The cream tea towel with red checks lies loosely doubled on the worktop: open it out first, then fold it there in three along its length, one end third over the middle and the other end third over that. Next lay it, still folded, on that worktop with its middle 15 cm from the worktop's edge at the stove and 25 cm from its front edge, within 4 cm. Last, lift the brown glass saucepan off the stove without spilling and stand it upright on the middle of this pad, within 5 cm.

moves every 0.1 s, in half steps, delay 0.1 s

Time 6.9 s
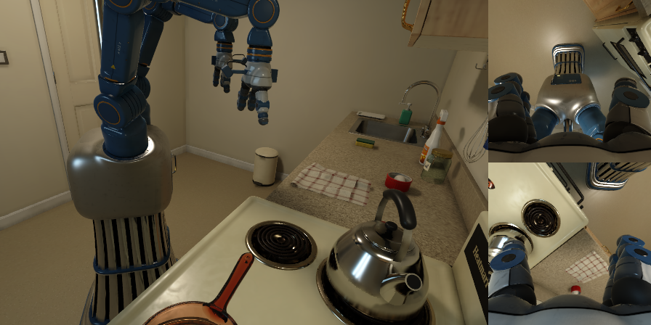C523 R507536417500600500473500596115t500428616i515570617m485570617e430474425 L480535512500600500527500404114t500572616i515429617m485429617e411470547

hold
R500504500 L500504500
R500514500e500516500 L500514500e500516500
R500530500e500532500 L498530500e500532500
R498542500e500540500 L498542500e500540500
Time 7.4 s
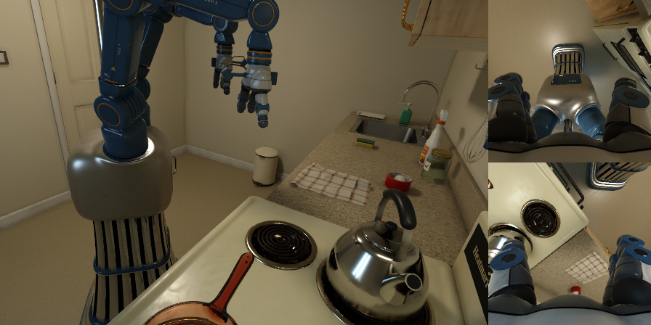C523 R507539417500600500473500596115t500428616i515570617m485570617e430475425 L480538513500600500527500404114t500572616i515429617m485429617e411472547

R498550500e500540500 L500550498e502540500
R500546498e500540500 L500546498e502540500
R500538500e500540500 L500538500e500540500
R500538500e500540500 L500538500e498540500
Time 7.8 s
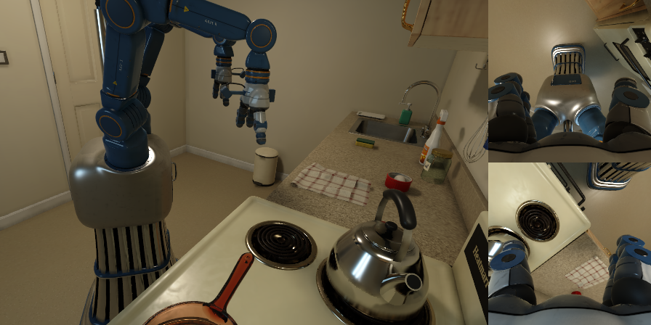C523 R507549417500600500473500596115t500428616i515570617m485570617e430484425 L480548512500600500527500404114t500572616i515429617m485429617e412481547

R498540500e500540500 L498540500e500540500
R498538500e500540500 L498538500e500540500
R500538500e500540500 L500538500e500540500
R500538500e500540500 L500538500e500540500
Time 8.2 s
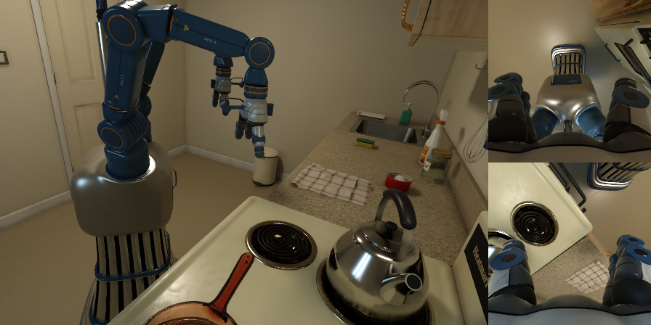C523 R507558417500600500473500596115t500428616i515570617m485570617e430493425 L480557512500600500527500404114t500572616i515429617m485429617e412490547

R500534500e500540500 L500534500e500540500
R500522500e498536500 L500524500e498536500
R498508500
hold
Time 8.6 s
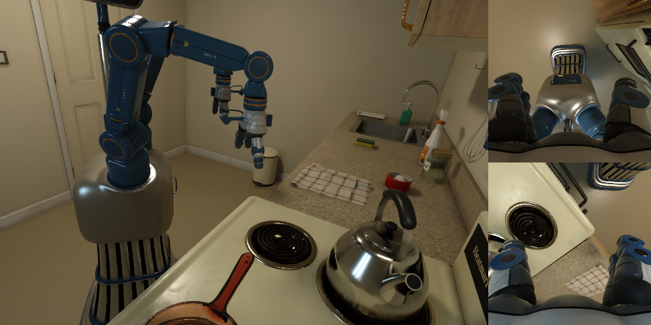C523 R507565417500600500473500596115t500428616i515570617m485570617e430502425 L480564512500600500527500404114t500572616i515429617m485429617e411498547

hold
hold
hold
R507502507502510498500 L497500507
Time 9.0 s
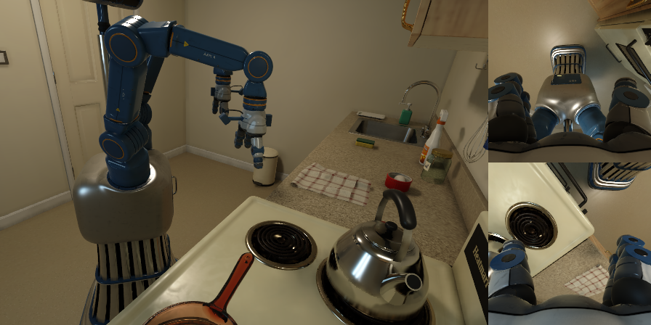C523 R507565417500600500473500596115t500428616i515570617m485570617e430502425 L480563512500600500527500404114t500572616i515429617m485429617e411499547

R516504514506522497500 L496500513
R524504523510534496500 L497500517
R533506529511544494500 L495500521
R540508536513552492500 L494500527
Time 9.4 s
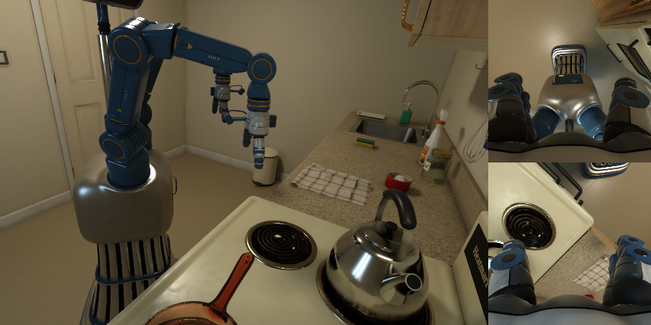C523 R511565421503600505493495600115t500428616i515570617m485570617e432503425 L479564515500600500527500404114t500572616i515429617m485429617e410498548

R543508542513558492500 L493500533
R545508544515562492500 L492500538
R545510544515562492500 L492500540
R545510544515562492500 L491500544
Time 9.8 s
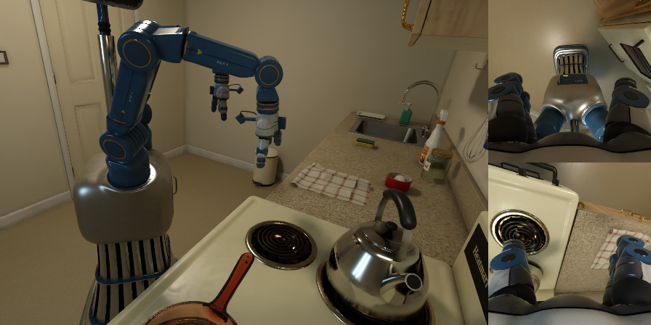C523 R521567430513598512537484592115t500428616i515570617m485570617e436505425 L478564523500600500527500404114t500572616i515429617m485429617e407498551

R545508544515562490500 L489498548
R545508544515562490500 L490498550
R543508542515562492500 L492500550
R545508542517562491500 L491500548
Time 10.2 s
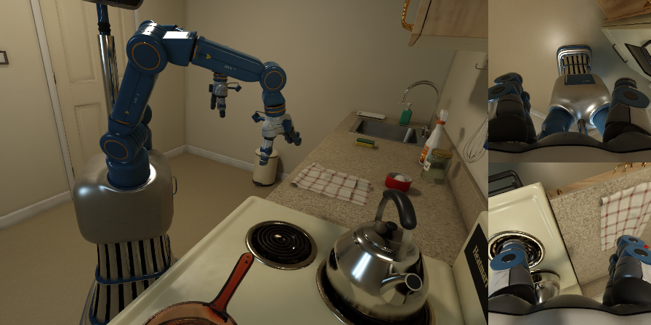C523 R531570440525596513573472562115t500428616i515570617m485570617e440506427 L476563534500600500527500404114t500572616i515429617m485429617e403497556

R545510542519562489500 L489500548
R543508540523560490500 L489500548
R538508539527556490500 L490500550
R538510537531554489500 L489500548
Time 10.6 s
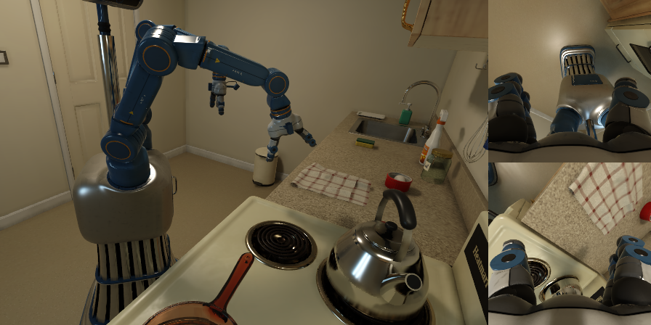C523 R541572449538592513590460517115t500428616i515570617m485570617e445507430 L474564545500600499527500404114t500572616i515429617m485429617e399497560

R538512537535552489500 L489498548
R538512535536552486500 L490498550
R536510535536552486500 L492500550
R536512537536552486500 L489500548
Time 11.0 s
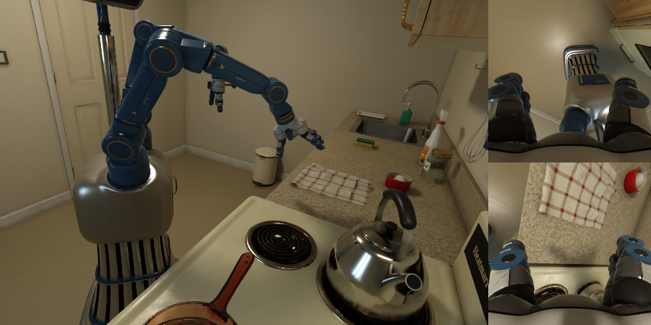C523 R550574457553583518583454469115t500428616i515570617m485570617e448508433 L472564556500600500527500404114t500572616i515429617m485429617e396498563

R538512537534552487500 L489500548
R536510537535552489500 L491500548
R536512537537552488500 L491498548
R538514535536552486500 L491498544
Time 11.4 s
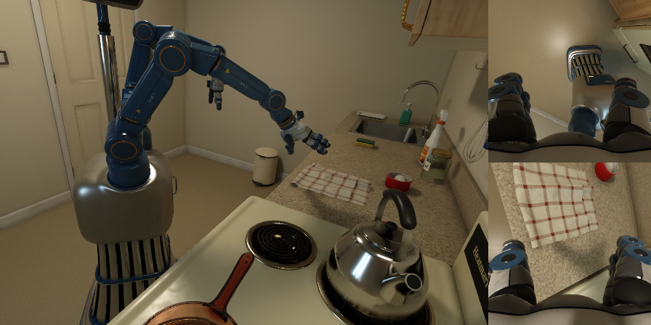C523 R558577465567573515558462428115t500428616i515570617m485570617e451508441 L470564567500600500527500404114t500572616i515429617m485429617e393498565

R538512535536552486500 L492500538
R538510537536552486500 L493500533
R536508535535552489500 L492500530
R531506532529546489500 L494500523
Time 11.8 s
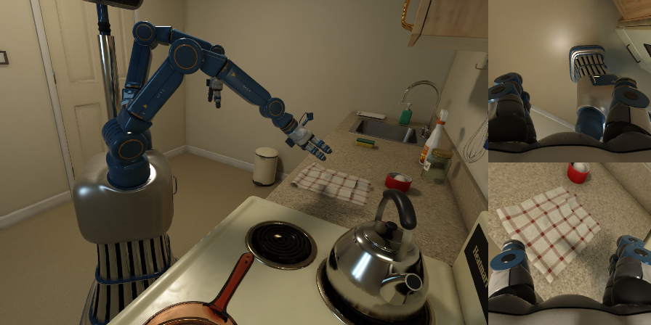C523 R567580474578563505521482404115t500428616i515570617m485570617e456510460 L468564575500600500527500404114t500572616i515429617m485429617e392498566

R526506526525538490500 L497498519
R521504519517528491500 L498498514
R514504512511518494500 L497500509
hold
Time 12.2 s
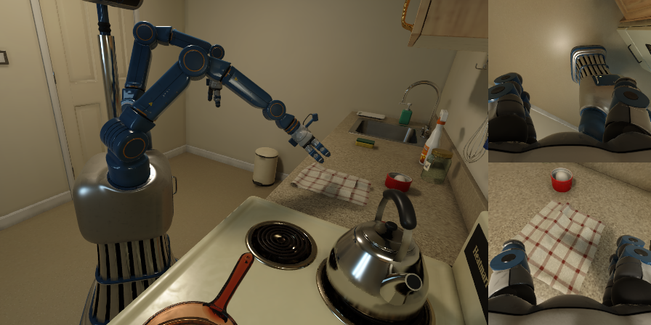C523 R572581478581558495496497400115t500428616i515570617m485570617e458516480 L467563579500600500527500404114t500572616i515429617m485429617e391498567

R500500500502502500500 L498500500
hold
hold
R504512501499504506500
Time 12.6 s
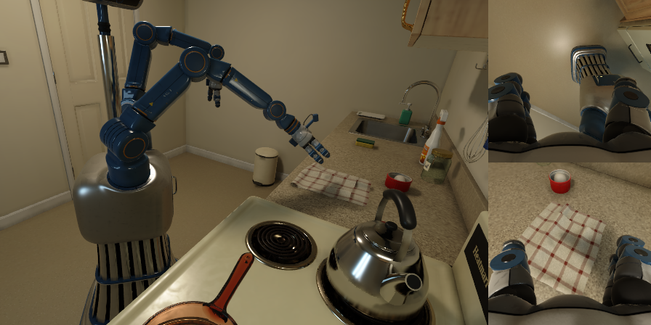C523 R573582479582557494492501400115t500428616i515570617m485570617e458517482 L467564579500600500527500404114t500572616i515429617m485429617e391499567

R509528503500510512500
R515544506501514518500
R519554507501518522500
R524564508502522526500
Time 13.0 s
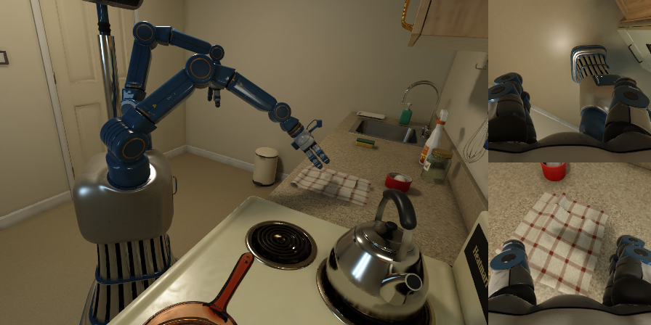C523 R575587480576564489486500401115t500428616i515570617m485570617e462523485 L467564579500600500527500404114t500572616i515429617m485429617e391499567

R524568508501522530500
R522564509502520528500
R521558507501518522500
R516548501500510514500
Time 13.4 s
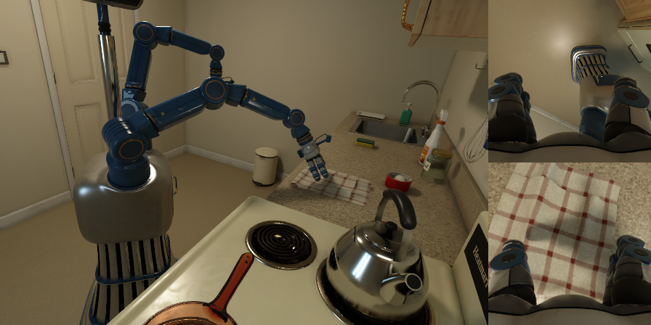C523 R581603482556580478468496405115t500428616i515570617m485570617e474541488 L467564579500600500527500404114t500572616i515429617m485429617e391499567

R514538498501504508500
R512526496
R508522497
R504518499
